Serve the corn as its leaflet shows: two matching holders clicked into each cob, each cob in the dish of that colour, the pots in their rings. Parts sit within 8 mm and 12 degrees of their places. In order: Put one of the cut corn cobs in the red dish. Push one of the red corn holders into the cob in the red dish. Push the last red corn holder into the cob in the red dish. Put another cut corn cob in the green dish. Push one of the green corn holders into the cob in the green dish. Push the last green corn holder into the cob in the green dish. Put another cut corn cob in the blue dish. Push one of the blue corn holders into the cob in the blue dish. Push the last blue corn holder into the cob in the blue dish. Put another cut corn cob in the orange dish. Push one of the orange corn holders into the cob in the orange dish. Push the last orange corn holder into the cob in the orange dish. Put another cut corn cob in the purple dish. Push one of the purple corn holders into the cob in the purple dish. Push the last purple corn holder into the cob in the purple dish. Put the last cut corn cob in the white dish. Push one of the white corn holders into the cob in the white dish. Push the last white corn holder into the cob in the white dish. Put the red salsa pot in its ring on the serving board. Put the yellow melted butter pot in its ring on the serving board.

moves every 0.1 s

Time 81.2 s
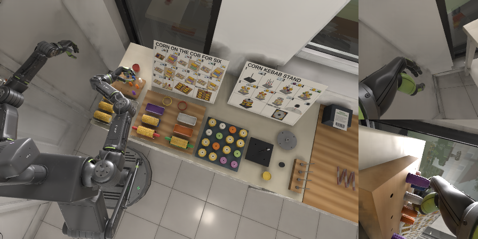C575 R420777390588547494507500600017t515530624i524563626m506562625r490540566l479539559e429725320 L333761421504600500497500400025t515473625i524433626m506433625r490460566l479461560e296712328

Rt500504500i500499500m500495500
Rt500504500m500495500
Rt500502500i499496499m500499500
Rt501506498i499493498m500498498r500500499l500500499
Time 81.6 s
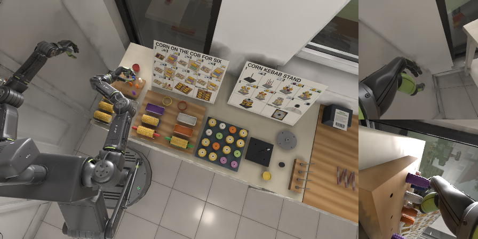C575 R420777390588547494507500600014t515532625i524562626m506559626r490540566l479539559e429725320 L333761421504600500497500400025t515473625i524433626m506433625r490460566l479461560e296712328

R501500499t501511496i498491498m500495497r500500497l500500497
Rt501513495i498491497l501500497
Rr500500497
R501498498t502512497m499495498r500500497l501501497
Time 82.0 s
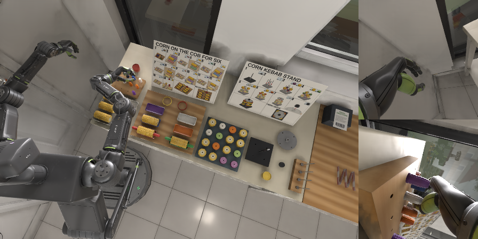C575 R420777390588547494507500600012t514533624i523561626m507559625r490540563l479539557e429725320 L333761421504600500497500400025t515473625i524433626m506433625r490460566l479461560e296712328

R501493498
R501486498r500500497 L501498498500500501500
R501475499r500500497l500500498 L503498497501501504500
R501466499500501501500e507479504 L506498495502502509500
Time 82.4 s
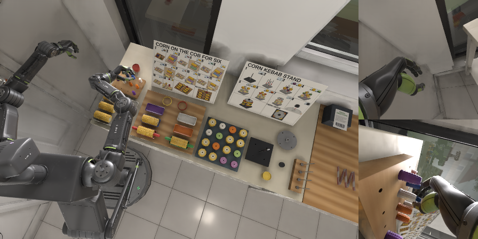C575 R420774390588547494507500600012t515533624i523561626m506558625r490540560l479540554e431722321 L333761421503600500497500400025t515473625i524433626m506433625r490460566l479461560e296712328

R501464497500501503500i499492498r500501497l500501498 L509498493503503513500
R502466495501500505500 L510498493504504515500
R504474493501500509500 L510498492504505517500
R505485490501500514500r499501499l500501499 L511499492504505517500
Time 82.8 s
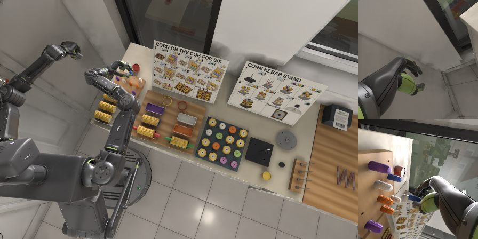C575 R421759389585552494507500600012t514533624i524560626m506558625r491541557l479541552e439713321 L336761419483599504491503400025t515473625i524433626m506433625r490460566l479461560e299710329

R506491488501500517500 L511499492504504517500
R506494488502500518500 L510499493504504517500
R506495488502500519500r500502499 L510499492504504517500
R506496487501500519500 L510500492503504516500
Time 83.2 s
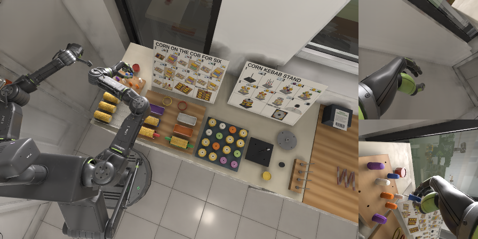C575 R423757384567574496506500600012t514533624i524560626m506558625r490542556l478542551e453713318 L340761416456589512483505402025t515473625i524433626m506433625r490460566l479461560e305709330

R506495487501500518500e529500486 L510500492503505516500
R505496487501500518500 L509500492504505517500
R505495488502500519500 L509500492504504517500
R506496487502500519500 L509501492504504517500e519498500
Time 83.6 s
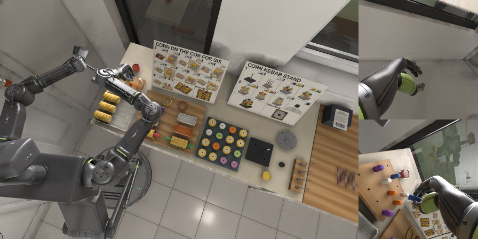C575 R424756379543590497506501600012t514533624i524560626m506558625r490543556l478542551e465714311 L343761413437575519475504403025t515473625i524433626m506433625r490460566l479461560e311709331

R507496487501500518500 L509501492504504517500e520499500
R506497487501499518500 L508500493503504516500
R506496488502499519500 L506500494503503513500
R506497488502500519500 L504500495502503510500
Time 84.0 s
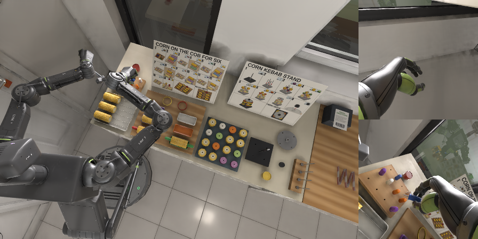C575 R427755374517599499505500600012t514533624i524560626m506558625r490543556l478542551e477716302 L346761411422557526469501405025t515473625i524433626m506433625r490460566l479461560e318709331

R506497487501500518500 L503500496501502506500
R505497487501499518500
R505497488502499519500e520501473
R506497488502500519500
